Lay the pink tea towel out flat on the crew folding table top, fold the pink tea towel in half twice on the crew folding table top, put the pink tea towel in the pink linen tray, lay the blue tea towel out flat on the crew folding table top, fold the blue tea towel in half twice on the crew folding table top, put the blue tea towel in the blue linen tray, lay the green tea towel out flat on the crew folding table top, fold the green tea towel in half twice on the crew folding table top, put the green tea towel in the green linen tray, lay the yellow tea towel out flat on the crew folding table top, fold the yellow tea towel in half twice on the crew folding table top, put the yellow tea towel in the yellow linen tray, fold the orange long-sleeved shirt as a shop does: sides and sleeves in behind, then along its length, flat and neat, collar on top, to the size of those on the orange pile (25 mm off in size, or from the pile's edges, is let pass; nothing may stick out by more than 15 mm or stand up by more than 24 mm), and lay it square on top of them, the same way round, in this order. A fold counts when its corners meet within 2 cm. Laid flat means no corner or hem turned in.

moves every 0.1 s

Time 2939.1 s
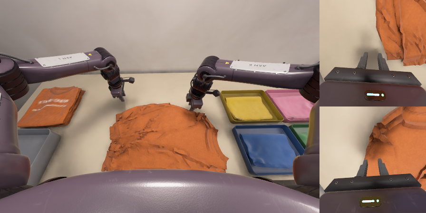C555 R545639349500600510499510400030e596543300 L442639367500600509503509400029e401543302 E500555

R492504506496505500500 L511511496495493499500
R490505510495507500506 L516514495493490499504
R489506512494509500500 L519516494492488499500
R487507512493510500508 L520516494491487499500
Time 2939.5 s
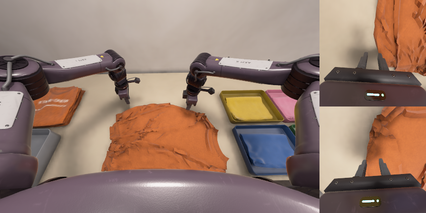C555 R541641354500600501488501401039e589545305 L449645365501600498518498402029e409547307 E500555

R486509513491510500500e473504514 L517515494492489499500
R484511515491510501503e467503515 L513512494494491499500
R483512516491510502500e464509513 L507507496496495499497
R483514514491509503500e463515510 L502502498499498499500
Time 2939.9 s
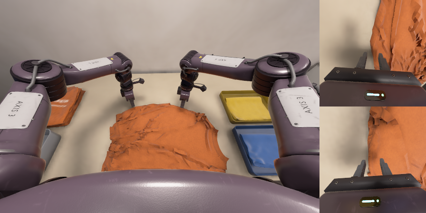C555 R534647360497599487473486405042e573548311 L455649364503599490529490405033e418552310 E500555

R486511510494507502500 L500502498
R491506506497504501500
R496503502499502501500
hold
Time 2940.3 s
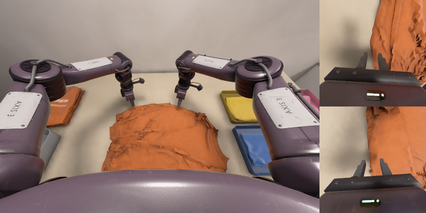C555 R531649363494598482468481407042e563552313 L455649363503600491529490405030e417552309 E500555

R499500500500500500500
R499500499
hold
hold
hold
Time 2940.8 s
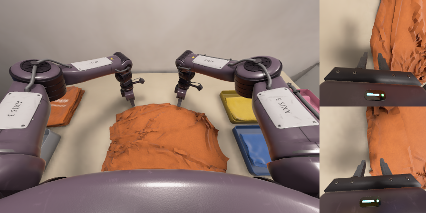C555 R531649363494598482468481407042e563552313 L455649363503600491529490405030e417552309 E500555

hold
hold
R499504497 L499504498499499500500
R499508495 L500508498498497499500
R500514493500501500500 L502513497496494498500
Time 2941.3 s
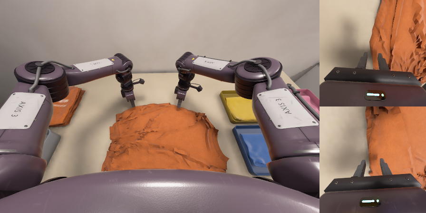C555 R531651362494598482468481407042e563553313 L455651363504599488532488406030e418553310 E500555

R500517492500502500500 L503517498495492498500
R500517492 L503517497496494498500
R500515494 L502514497497496499500
R499512496 L500511498
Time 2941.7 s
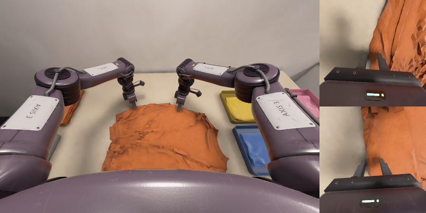C555 R531658359494598482467481408042e565557312 L457658363507598483540481410030e424559311 E500555

R499509498 L499509498500499500500
R499506499 L498507498
R499504499 L498504499
R499502499 L499502499
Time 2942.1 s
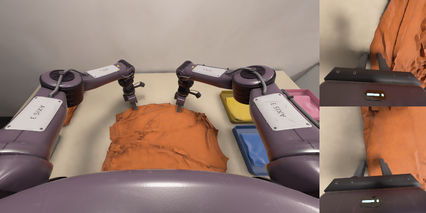C555 R531660359494598482467481408042e564558312 L456660363507598483540481410030e426561311 E500555

hold
L499501498
hold
R500502499500500500496 L499501498500500500497
hold
L499501498500500500506
R500502499500500500506
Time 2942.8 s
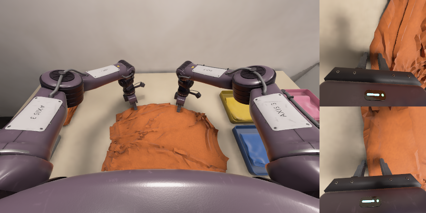C555 R531660360494598483467481407040e564558312 L457660363507598483540482410026e426561311 E500555

hold
R499501498
R499501498499500500495 L499500499500500500497
hold
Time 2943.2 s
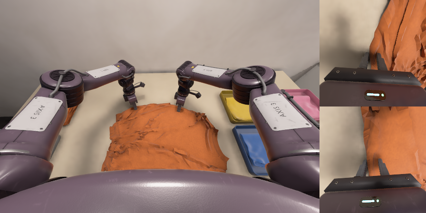C555 R531660359494598482467481408033e564558312 L456660363507598483540482410024e426561311 E500555

R499501498500500500494 L499501498500500499496
R498501497
R498501497500500500494 L500501497500500500496
hold
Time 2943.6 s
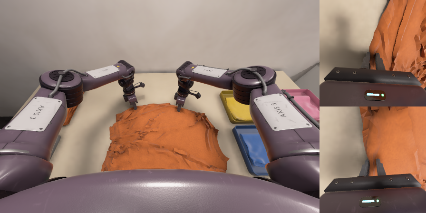C555 R531660359494598482467481408021e564558312 L457660362508598483540481410016e425561311 E500555

R499501498500500500495 L500500498500500500495
R499501497
R499501497500500499495 L499501498500500500497
hold
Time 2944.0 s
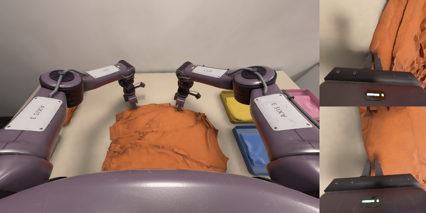C555 R531661358494598482467481408011e565558312 L457660362508598483540481410005e425561311 E500555

R499502498500500500497 L499502498500500500497
L499501498
R499502498500500500495 L500501497
hold
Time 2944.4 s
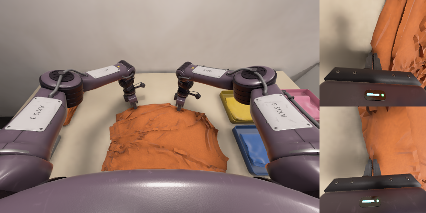C555 R531661358494598482467481408004e565559312 L457660362508598483540481410002e425561311 E500555

R499503497 L499502498
L499502498
R499503497 L499502497
hold
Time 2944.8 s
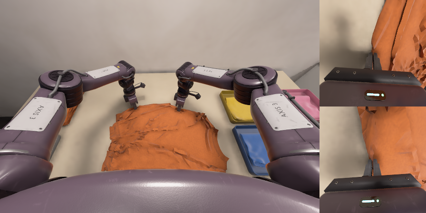C555 R531661358494598482467481408004e565559312 L457660362508598483540481410002e425561311 E500555

hold
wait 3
R499501498 L498499498500501500500
R499498498501499500500 L498496498
R500492498501497499500 L497489498501503500500
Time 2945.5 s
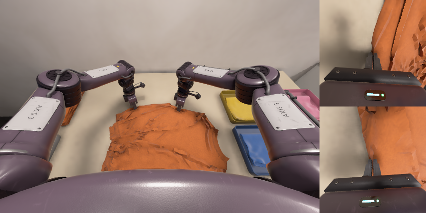C555 R531660357494598483468482407004e566558312 L457659361507598483539481410002e424560310 E500555

R501485497501496499500 L497483497502504500500
R501482496501495500500 L498480495502505500500
R501482495502495500500 L498479493502506501500e496481501
R501483493502495499500 L498479491502507501500e496477500
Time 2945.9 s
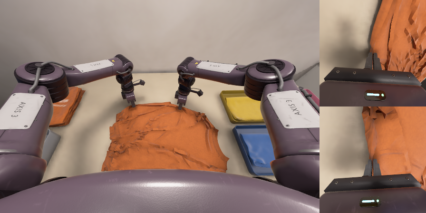C555 R532653356496599484474484405004e570553312 L457651360505599485533484407002e418554310 E500555

R501483490503494499500 L497480489502508501500e495477500
R500484489503494499500 L497482487502508501500e493480499
R500485488503494499500e518487494 L498483485503507500500
R500485487503494499500 L499484484503507500500
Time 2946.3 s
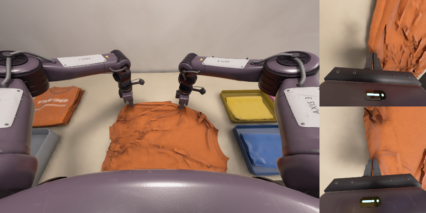C555 R532644352498599489484489402004e576547310 L456641354503599490521489403002e411545307 E500555

R500487485503494499500 L499486482503507501500
R500490485503494499500 L499488481503507501500
R500490485503494500500 L499488481504507500500
R499491483504495500500 L498490480504506500500
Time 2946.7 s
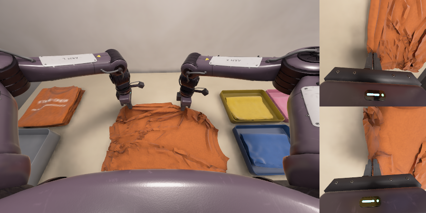C555 R532639345500600494492494401004e583543307 L456635346501600495510495401002e403541303 E500555

R499492482504495499500 L498492479503506501500
R499495482503495499500 L498495479503506501500
R498497484503495500500 L498496481503506500500
R498498489502496500500 L498498487502504500500
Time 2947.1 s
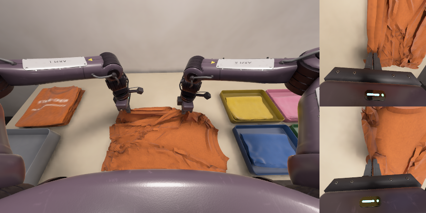C555 R532637338500600499499499400004e588541305 L456633338500600500502500400002e397539299 E500555

R499498493501498500500 L499500492501503500500
L499501496
hold
hold
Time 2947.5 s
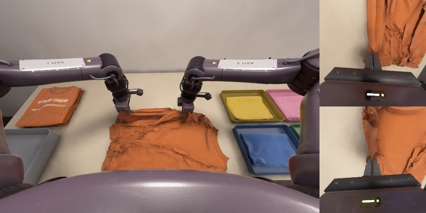C555 R532637337500600499500499400004e589541304 L456633337500600500500500400002e396539298 E500555

R499501498501500499500
hold
R499500499
hold
